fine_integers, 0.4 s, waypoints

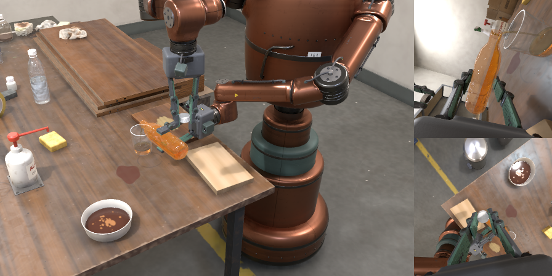R 700 -270 269, 0 0 -100, 44 -90 0, 28. L 590 -364 108, 82 -57 0, -3 -4 -100, 54. Camera 1652 -14 857, -81 -17 -56, -21 98 2
70040,-27049,26919,30602,7086,44,2785,59027,-36398,10823,-9010,16345,-16732,5446

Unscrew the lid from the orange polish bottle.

70031,-27031,26931,30600,7085,44,1929,59067,-36328,10875,-9007,16337,-16736,4506
